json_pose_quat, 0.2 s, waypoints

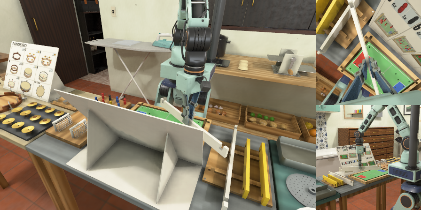R 427 157 928, -1 0 -100, 83 -56 0, 9. Base. Camera 960 274 1296, -79 -36 -50, -42 91 1
{"arm": {"position": [0.427, 0.157, 0.928], "rotation": [0.001, -0.883, -0.469, 0.002], "gripper": 0.009}, "base": [0.000, 0.000, 0.000]}

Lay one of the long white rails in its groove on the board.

{"arm": {"position": [0.430, 0.134, 0.927], "rotation": [0.001, -0.853, -0.522, 0.002], "gripper": 0.000}}
